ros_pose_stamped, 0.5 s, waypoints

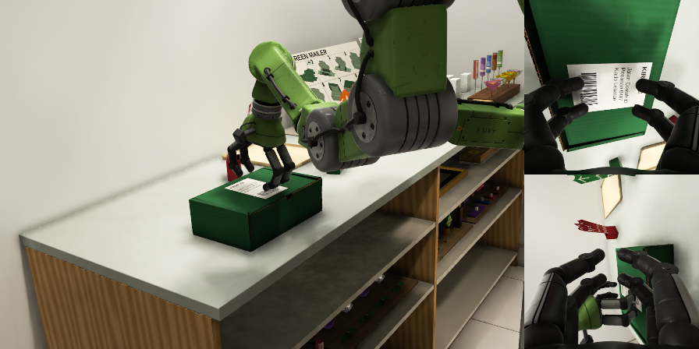R 396 -144 971, 88 -32 -34, -33 7 -94, 15, tips 19 -15 147, 18 15 147, -18 15 147, -18 -15 147. L 526 -38 901, 24 0 -97, 97 0 24, 58, tips 19 35 134, 18 -39 135, -18 -37 135, -18 34 134. Base. Camera -251 848 1297, 62 -72 -31, -77 -63 -7
right_pose: {position: {x: 0.3959, y: -0.1437, z: 0.9712}, orientation: {x: -0.484, y: 0.659, z: -0.478, w: 0.320}}
right_gripper: {position: 0.0147}
right_thumb: {thumb_x: 0.0187, thumb_y: -0.0155, thumb_z: 0.1469}
right_index: {index_x: 0.0184, index_y: 0.0152, index_z: 0.1469}
right_middle: {middle_x: -0.0184, middle_y: 0.0152, middle_z: 0.1465}
right_ring: {ring_x: -0.0184, ring_y: -0.0150, ring_z: 0.1467}
left_pose: {position: {x: 0.5261, y: -0.0384, z: 0.9006}, orientation: {x: 0.701, y: 0.703, z: 0.085, w: 0.089}}
left_gripper: {position: 0.0581}
left_thumb: {thumb_x: 0.0188, thumb_y: 0.0346, thumb_z: 0.1340}
left_index: {index_x: 0.0184, index_y: -0.0395, index_z: 0.1355}
left_middle: {middle_x: -0.0184, middle_y: -0.0375, middle_z: 0.1352}
left_ring: {ring_x: -0.0184, ring_y: 0.0345, ring_z: 0.1343}
base: {forward: 0.0000, left: 0.0000, turn_left: 0.000}

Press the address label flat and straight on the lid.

right_pose: {position: {x: 0.3956, y: -0.1432, z: 0.9715}, orientation: {x: -0.484, y: 0.660, z: -0.478, w: 0.320}}
right_gripper: {position: 0.0142}
right_index: {index_x: 0.0184, index_y: 0.0150, index_z: 0.1469}
right_middle: {middle_x: -0.0184, middle_y: 0.0153, middle_z: 0.1465}
right_ring: {ring_x: -0.0184, ring_y: -0.0151, ring_z: 0.1466}
left_pose: {position: {x: 0.4913, y: 0.0536, z: 0.9604}, orientation: {x: 0.694, y: 0.702, z: 0.114, w: 0.115}}
left_gripper: {position: 0.0539}
left_thumb: {thumb_x: 0.0188, thumb_y: 0.0347, thumb_z: 0.1340}
left_index: {index_x: 0.0184, index_y: -0.0355, index_z: 0.1345}
left_middle: {middle_x: -0.0184, middle_y: -0.0355, middle_z: 0.1342}
left_ring: {ring_x: -0.0184, ring_y: 0.0339, ring_z: 0.1336}
base: {forward: 0.0001, left: 0.0000, turn_left: 0.000}
